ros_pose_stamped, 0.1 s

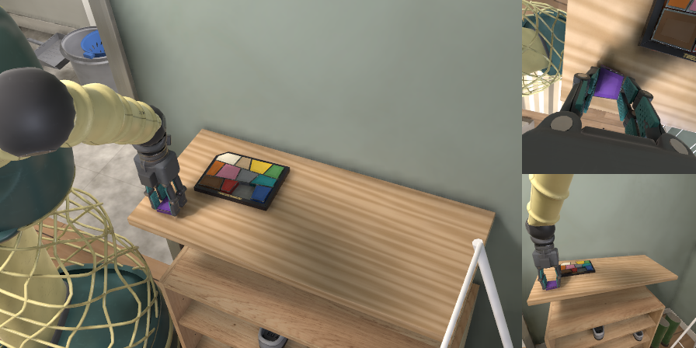R 447 -86 30, 0 1 -100, 92 -39 0, 43. Base. Camera 840 -1040 1076, -12 70 -71, 99 8 -10
pose: {position: {x: 0.4470, y: -0.0858, z: 0.0295}, orientation: {x: -0.834, y: -0.551, z: -0.003, w: 0.001}}
gripper: {position: 0.0427}
base: {forward: 0.0000, left: 0.0000, turn_left: 0.000}

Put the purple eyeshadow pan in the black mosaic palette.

pose: {position: {x: 0.4576, y: -0.0842, z: 0.0504}, orientation: {x: -0.807, y: -0.591, z: 0.001, w: 0.000}}
gripper: {position: 0.0387}
base: {forward: 0.0002, left: 0.0000, turn_left: 0.000}
